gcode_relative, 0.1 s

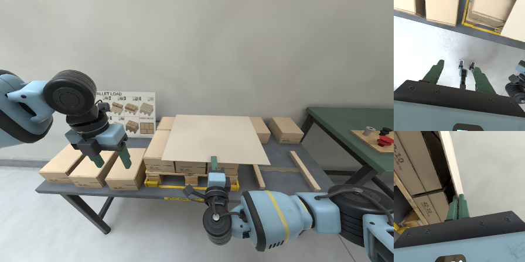R 553 -45 215, 100 -1 0, 0 0 100, 2. L 456 249 302, 1 0 -100, -1 -100 0, 70. Base. Camera 205 4 613, 80 3 -60, 4 -100 0

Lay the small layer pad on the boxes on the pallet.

T1 G91 G1 X1.1 Y22.2 Z0.4 A0.0 B0.0 C0.0 S0.0
